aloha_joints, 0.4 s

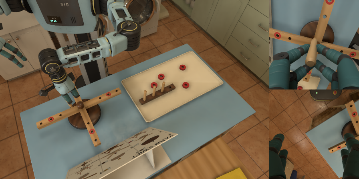R joints 92 43 -64 110 -78 116 160, 411 -158 1106, 0 0 -100, 0 100 0, 112, tips 19 -66 131, 19 66 131, -19 66 131, -19 -66 131. L joints 95 30 -88 90 91 -96 106, 506 107 996, 3 5 -100, -70 -71 -6, 7, tips 19 10 130, 19 -13 131, -19 -4 130, -19 6 130. Torso joints 682. Base. Camera 903 401 1689, -55 -3 -83, -6 100 1
[1.657, 0.516, -1.538, 1.569, 1.589, -1.670, 1.846, 0.06, 0.019, 0.010, 0.130, 0.019, -0.013, 0.131, -0.019, -0.004, 0.130, -0.019, 0.006, 0.130, 1.612, 0.744, -1.112, 1.911, -1.367, 2.017, 2.790, 1.00, 0.019, -0.066, 0.131, 0.019, 0.066, 0.131, -0.019, 0.066, 0.131, -0.019, -0.066, 0.131, 0.682, 0.000, 0.000, 0.000]

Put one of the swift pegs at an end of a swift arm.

[1.645, 0.187, -1.552, 1.196, 1.563, -1.638, 1.801, 0.00, 0.019, -0.010, 0.120, 0.019, 0.020, 0.109, -0.019, 0.025, 0.108, -0.019, -0.023, 0.109, 1.609, 0.747, -1.113, 1.915, -1.368, 2.014, 2.790, 1.00, 0.019, -0.066, 0.131, 0.019, 0.066, 0.131, -0.019, 0.066, 0.131, -0.019, -0.066, 0.131, 0.683, 0.000, 0.000, 0.000]
